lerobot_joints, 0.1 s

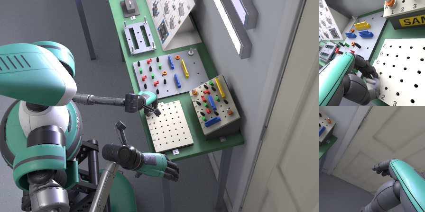R joints 102 84 -71 144 -99 87 -120, 351 -224 341, 0 0 -100, 100 0 0, 96, tips 15 -12 123, 21 106 124, 4 106 125, -13 107 122, -28 104 102. L joints -4 14 -23 123 -28 -102 73, 371 211 24, 1 1 -100, -57 -82 -1, 20, tips 14 -27 124, 24 -61 126, 6 -61 126, -10 -40 66, -21 -39 60. Torso joints 330. Base. Camera 336 -831 1652, 4 55 -84, 99 -14 -4
{"right_j1.pos": 101.6, "right_j2.pos": 83.6, "right_j3.pos": -70.8, "right_j4.pos": 143.8, "right_j5.pos": -99.0, "right_j6.pos": 87.3, "right_j7.pos": -120.1, "right_grip.pos": 100, "right_thumb_x.pos": 14.9, "right_thumb_y.pos": -12.0, "right_thumb_z.pos": 123.1, "right_index_x.pos": 21.1, "right_index_y.pos": 105.7, "right_index_z.pos": 124.2, "right_middle_x.pos": 3.9, "right_middle_y.pos": 106.2, "right_middle_z.pos": 125.3, "right_ring_x.pos": -12.5, "right_ring_y.pos": 106.7, "right_ring_z.pos": 121.6, "right_little_x.pos": -28.2, "right_little_y.pos": 104.4, "right_little_z.pos": 102.2, "left_j1.pos": -4.3, "left_j2.pos": 14.0, "left_j3.pos": -23.0, "left_j4.pos": 122.8, "left_j5.pos": -27.6, "left_j6.pos": -102.2, "left_j7.pos": 72.5, "left_grip.pos": 20, "left_thumb_x.pos": 14.1, "left_thumb_y.pos": -26.6, "left_thumb_z.pos": 124.5, "left_index_x.pos": 24.0, "left_index_y.pos": -61.0, "left_index_z.pos": 125.7, "left_middle_x.pos": 6.0, "left_middle_y.pos": -61.3, "left_middle_z.pos": 126.1, "left_ring_x.pos": -9.6, "left_ring_y.pos": -40.1, "left_ring_z.pos": 66.3, "left_little_x.pos": -21.4, "left_little_y.pos": -38.9, "left_little_z.pos": 59.5, "t1.pos": 330.0, "forward.pos": 0.0, "left.pos": 0.0, "turn_left.pos": 0.0}

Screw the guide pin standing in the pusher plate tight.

{"right_j1.pos": 101.7, "right_j2.pos": 83.4, "right_j3.pos": -70.7, "right_j4.pos": 143.8, "right_j5.pos": -98.9, "right_j6.pos": 87.4, "right_j7.pos": -120.0, "right_grip.pos": 100, "right_thumb_x.pos": 14.9, "right_thumb_y.pos": -11.9, "right_thumb_z.pos": 123.1, "right_index_x.pos": 21.1, "right_index_y.pos": 105.6, "right_index_z.pos": 124.3, "right_middle_x.pos": 3.9, "right_middle_y.pos": 106.2, "right_middle_z.pos": 125.3, "right_ring_x.pos": -12.6, "right_ring_y.pos": 106.7, "right_ring_z.pos": 121.6, "right_little_x.pos": -28.2, "right_little_y.pos": 104.3, "right_little_z.pos": 102.2, "left_j1.pos": -7.1, "left_j2.pos": 21.7, "left_j3.pos": -22.6, "left_j4.pos": 127.0, "left_j5.pos": -18.9, "left_j6.pos": -93.9, "left_j7.pos": 64.7, "left_grip.pos": 3, "left_thumb_x.pos": 16.1, "left_thumb_y.pos": -39.7, "left_thumb_z.pos": 121.5, "left_index_x.pos": 23.0, "left_index_y.pos": -58.1, "left_index_z.pos": 124.1, "left_middle_x.pos": 6.0, "left_middle_y.pos": -54.7, "left_middle_z.pos": 123.2, "left_ring_x.pos": -9.6, "left_ring_y.pos": -40.1, "left_ring_z.pos": 63.8, "left_little_x.pos": -21.0, "left_little_y.pos": -38.9, "left_little_z.pos": 57.5, "t1.pos": 329.6, "forward.pos": -0.1, "left.pos": 0.1, "turn_left.pos": 0.0}
